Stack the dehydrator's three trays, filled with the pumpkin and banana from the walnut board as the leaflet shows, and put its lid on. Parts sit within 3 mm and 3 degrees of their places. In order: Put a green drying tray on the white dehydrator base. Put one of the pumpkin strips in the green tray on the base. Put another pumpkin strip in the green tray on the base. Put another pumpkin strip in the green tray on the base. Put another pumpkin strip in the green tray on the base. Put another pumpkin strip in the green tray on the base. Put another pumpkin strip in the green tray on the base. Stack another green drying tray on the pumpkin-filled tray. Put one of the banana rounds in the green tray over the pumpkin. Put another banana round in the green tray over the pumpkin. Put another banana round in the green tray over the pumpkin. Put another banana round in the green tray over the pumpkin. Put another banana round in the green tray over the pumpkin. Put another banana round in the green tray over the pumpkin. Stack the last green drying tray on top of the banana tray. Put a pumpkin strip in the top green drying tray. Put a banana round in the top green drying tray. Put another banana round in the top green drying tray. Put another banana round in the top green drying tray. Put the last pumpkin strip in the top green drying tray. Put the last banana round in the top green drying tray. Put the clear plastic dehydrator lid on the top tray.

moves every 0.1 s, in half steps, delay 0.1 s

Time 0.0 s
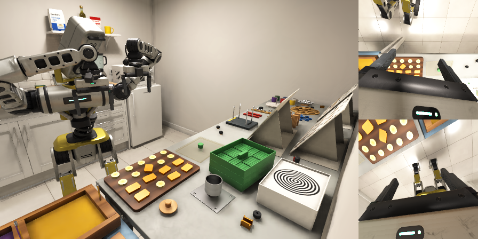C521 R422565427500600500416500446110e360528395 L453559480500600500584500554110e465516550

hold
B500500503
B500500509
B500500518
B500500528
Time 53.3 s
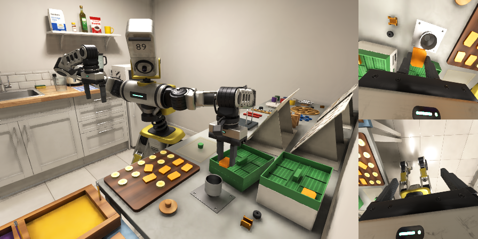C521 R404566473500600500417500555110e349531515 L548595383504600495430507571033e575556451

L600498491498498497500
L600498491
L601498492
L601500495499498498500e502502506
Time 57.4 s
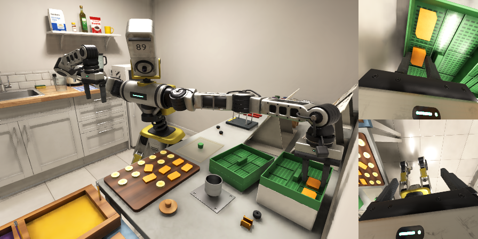C521 R404566472500600500417500555110e349531515 L609604372508599492429511569037e570558439

L497456502
L480456507500500500504
L452468516e521492539
L428482523501502502500
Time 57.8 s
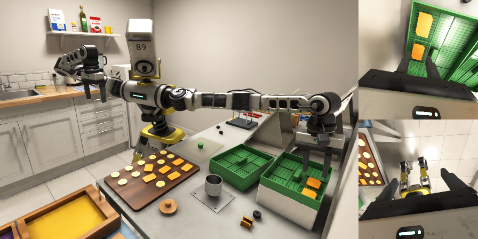C521 R404566472500600500417500555110e349531515 L604594374508599492429511569041e572557442

L412494525502504503500
L403502527504504502500
L400504526502504503500
L402504522504504505500e509502526
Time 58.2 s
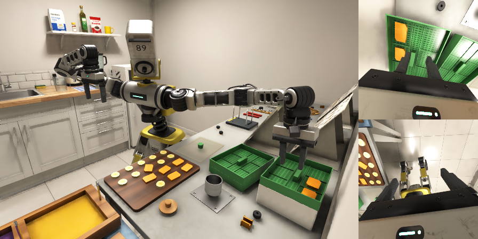C521 R404565472500600500417500555110e349531515 L587594379507600494431510571041e576554453

L404504521504504505500
L403506520502504503500
L402508522502504503500
L401506521504504505500
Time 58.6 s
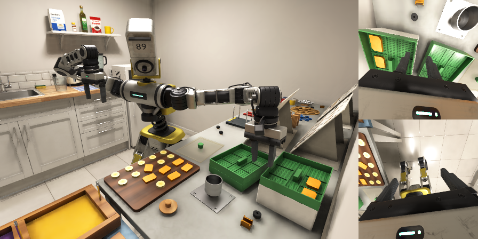C521 R403566473500600500417500555110e349530515 L563595384505600495433507574041e576554456

L400506519504504505500e497510482
L401508518502506503500
L401510518502506503500
L403510520504504502500
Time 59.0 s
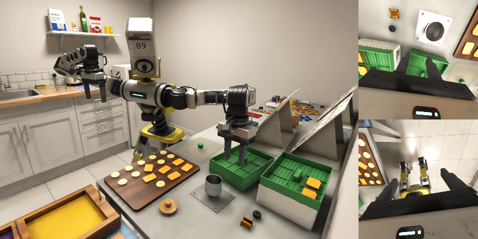C521 R404565472500600500417500555110e349530515 L545596388503600496435505576041e575556451

L403508520504504502500
L403510517502504503500
L403512517502504503500
L401512518502502503500
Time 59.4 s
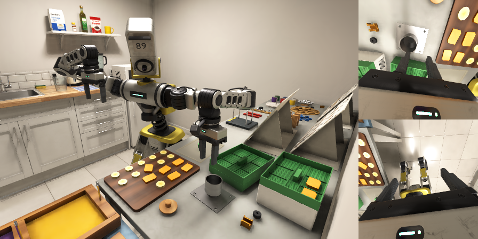C521 R404566473500600500417500555110e349530515 L521599392502600499438502578041e571558441

L404512518502502503500
L406514517
L406518517501502502500
L404522518
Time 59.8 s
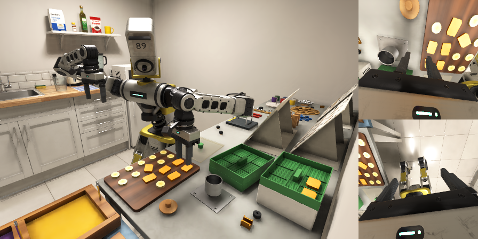C521 R404565472500600500417500555110e349530515 L502601395501600500439501579041e562563427

L405524520
L414530518
L426536515
L442542513
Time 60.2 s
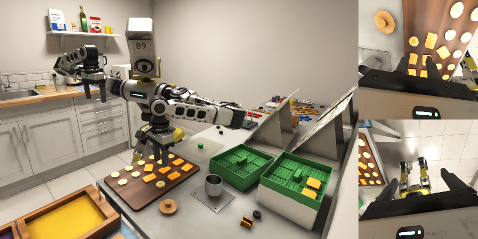C521 R404566472500600500417500555110e349530515 L483607399501600500439501579041e549569415

L460546510
L476542505
L491538502
L500534500
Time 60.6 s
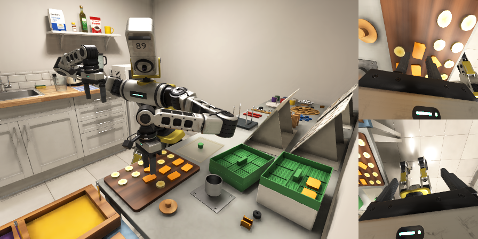C521 R404566472500600500417500555110e349530515 L475617401500600500439500579041e545573413

L500530500
L500522500
L500516500
L500512500
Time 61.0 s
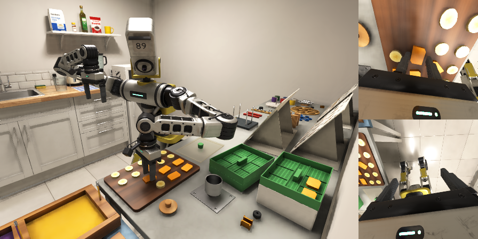C521 R404566472500600500417500555110e349530515 L475622401500600500439500579041e546575413

L500508500
L500506500
hold
hold
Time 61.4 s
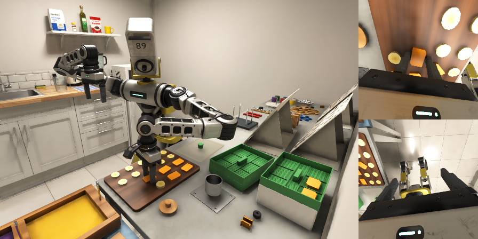C521 R404566472500600500417500555110e349530515 L475624401500600500439500579041e546575413

L500500500500502500496
hold
L502500499500500500496
hold
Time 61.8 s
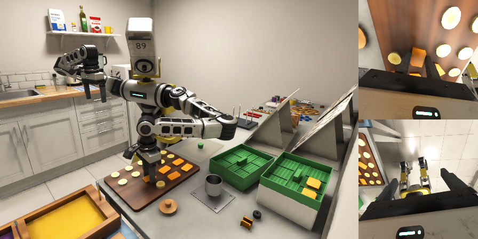C521 R404566472500600500417500555110e349530515 L475624401500600500440500580034e546575413

L500500500500500500496
hold
hold
hold
L500494500
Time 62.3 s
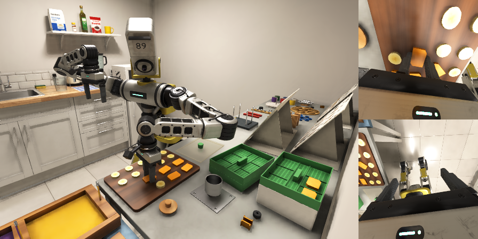C521 R404566472500600500417500555110e349530515 L475624401500600500440500580033e546575413

L500486500
L500478500
L500472500
L507462500
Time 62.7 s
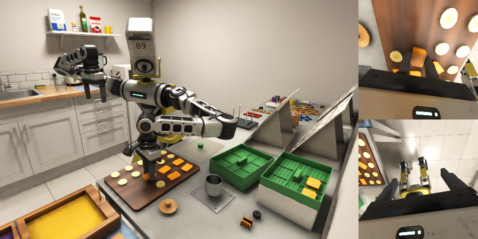C521 R404566472500600500417500555110e349530515 L475619401500600500440500580033e546574413

L516452498500498500500
L534446495499496498500
L551446495498496497500
L572450494498496497500
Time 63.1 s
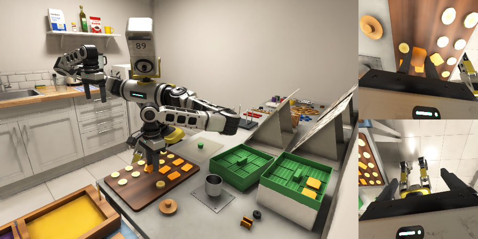C521 R404566472500600500417500555110e349530515 L482609400501600499438502578033e551569416

L588458492499494498500
L596466492499496498500
L600474494498496497500
L599480496e558474579
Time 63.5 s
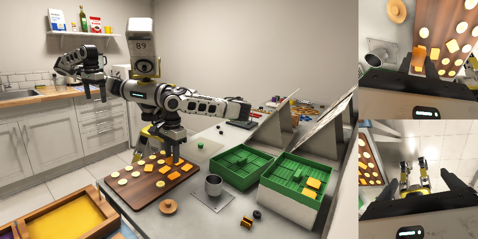C521 R404566472500600500417500555110e349530515 L505600399503600497435504576033e565561430

L599482496499496498500
L599486496499496498500
L600488498e534482579
L600488498499498498500
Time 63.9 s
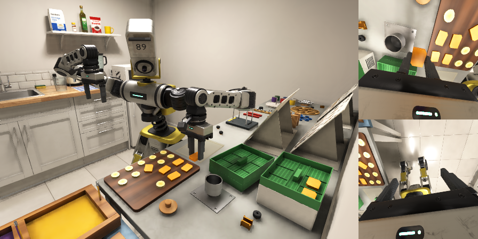C521 R404565473500600500417500555110e349530515 L524598398503600496434505575033e574557449

L599488496498496497500
L601490495
L601492495499498498500
L601494495499498498500e508500544
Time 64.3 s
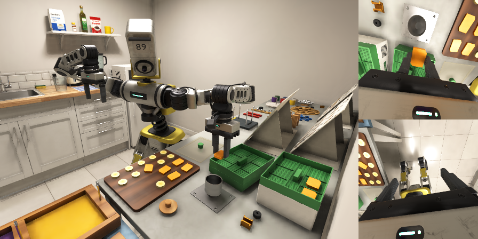C521 R404566472500600500417500555110e349530515 L546595397504600495432506573033e578554462

L601496495
L602496494499498498500
L601494492499496498500
L600496491
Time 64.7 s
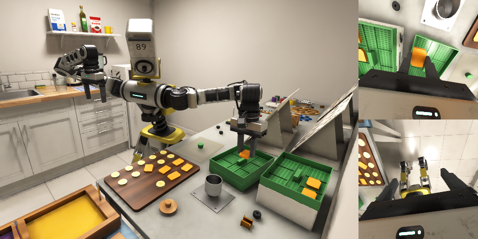C521 R404566473500600500417500555110e349530515 L569594396504600495431507572033e578553469

L602498490498498497500e501504502
L603500491498498497500
L601500492498498497500
L600502491498496497500
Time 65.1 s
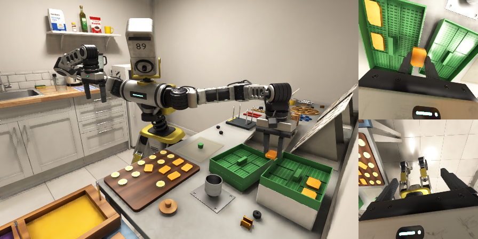C521 R404566472500600500417500555110e349530515 L591594394506600494430508571033e578553468

L598504488
L590504484
L581502478498498497500e492506449
L567500476
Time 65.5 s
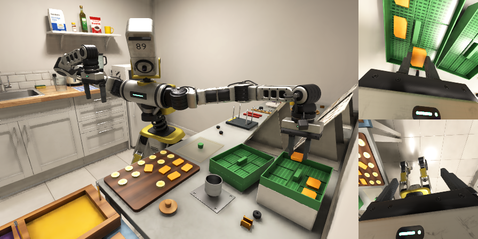C521 R404566472500600500417500555110e349530515 L611595391507600493429510569033e577554460

L552502476
L538508477
L525510477
L515508484
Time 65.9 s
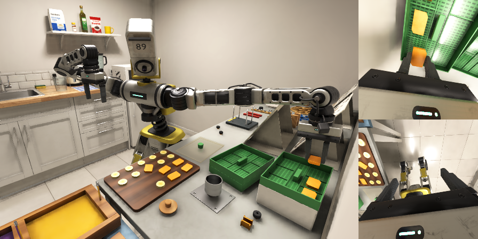C521 R404565472500600500417500555110e349530515 L620596387507599492428510569033e574555448

L508506491
L504502495
hold
hold
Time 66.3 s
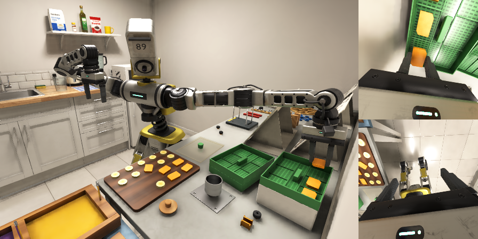C521 R404566472500600500417500555110e349530515 L621597386508599492428511569033e573555446

L500500500
hold
L502504499
L503506498501502502500
L503512498
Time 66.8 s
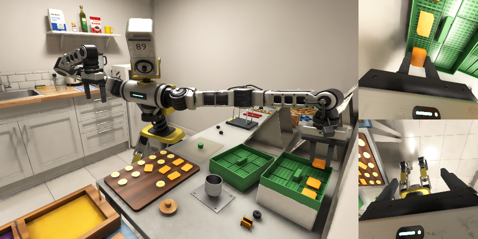C521 R404566473500600500417500555110e349530515 L622597386507599492429510569033e572555444

L502516499
L502518499
L500520500
L502520499
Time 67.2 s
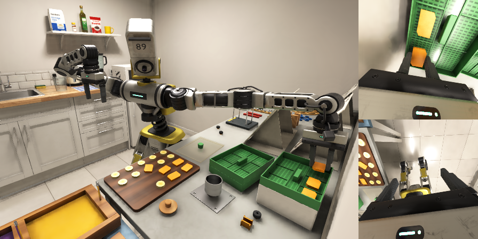C521 R404566472500600500417500555110e349530515 L622602385507600493429510570033e573556444

L502518499
L500514500
L500512500
L502510499
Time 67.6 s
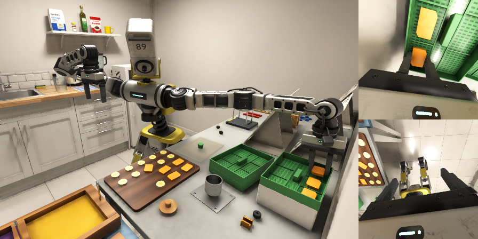C521 R404566472500600500417500555110e349530515 L622605385507599493429510570033e573557445

L502508499
hold
L500502500
L500502500
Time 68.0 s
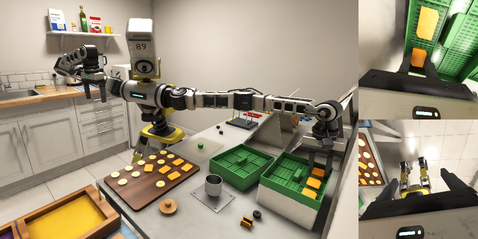C521 R404566472500600500417500555110e349530515 L623606385507600493429510570033e573558444

hold
hold
L500500500500500500515
L500500500500500500504
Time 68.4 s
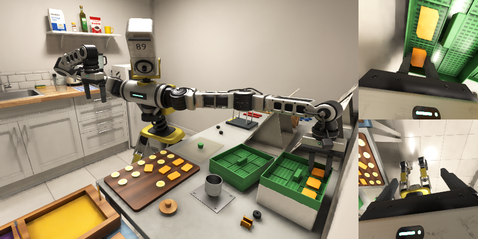C521 R404566472500600500417500555110e349530515 L623606385507600493429510570042e573558444

hold
L503498498
L502494499
L500484500
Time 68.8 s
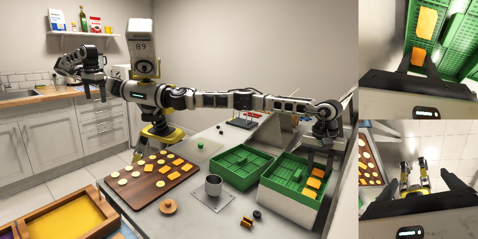C521 R404566472500600500417500555110e349530515 L622605385507600493429510570037e573557444

L500472503
L497460502
L492454503500500500504
L470462510e514492537
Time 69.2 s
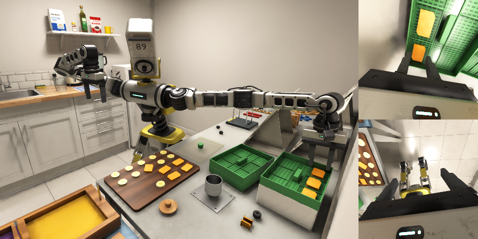C521 R404566472500600500417500555110e349530515 L622597386507600493429510570039e573555445

L444476519502498499500
L422490525501498502500
L410498526502498503500
L403502527502498503500e513504558
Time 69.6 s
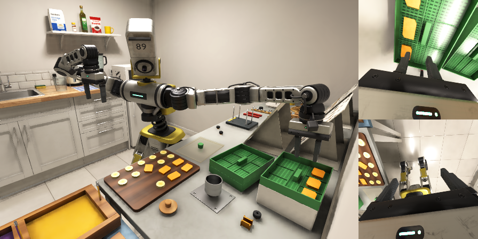C521 R404566473500600500417500555110e349530515 L604594391507600494428509569041e577554460

L402504525502498503500
L401504524504496505500
L401504521
L401506521502498506500e503506520
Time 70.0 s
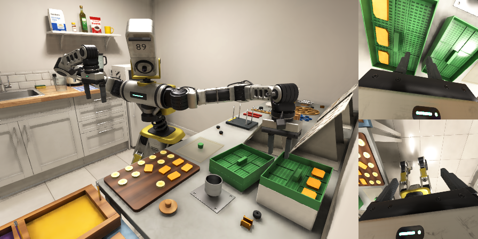C521 R404565472500600500417500555110e349530515 L585594395506600495427508568041e578554469

L399506522502498506500
L399506522502496503500
L400506519502496503500
L401508518504498505500e501506487
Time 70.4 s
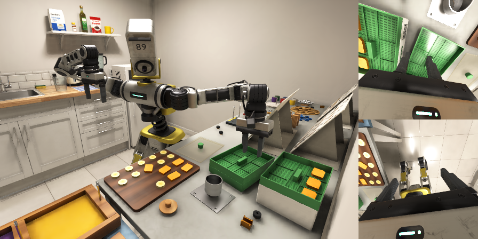C521 R404566473500600500417500555110e349530515 L564595400504600496425506566041e579554471

L401510518504498505500
L401510518502498503500
L403510520502498503500
L403512520502498503500e496508461
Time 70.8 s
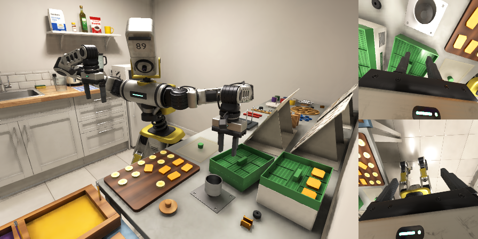C521 R403566472500600500417500555110e349530515 L543597404502600498424503565041e578555466

L404514518502498503500
L404514518502498503500
L404514518502498503500
L403516517
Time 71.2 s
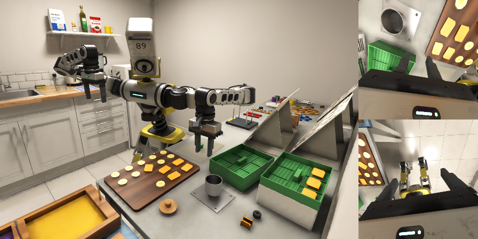C521 R404566472500600500417500555110e349530515 L522600408501600500423501564041e576556454

L404518518
L405522520
L408526520
L419532518
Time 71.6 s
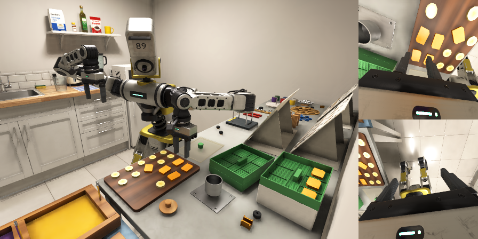C521 R404566473500600500417500555110e349530515 L501605412501600500423501564041e568560435

L433540514
L453544510
L468544507
L482540503
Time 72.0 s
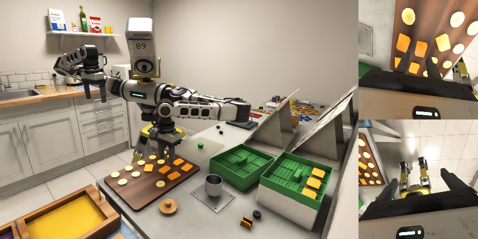C521 R404566472500600500417500555110e349530515 L490615415501600500423500564041e560565425

L496538501
L500532500
L502524499
L500518500
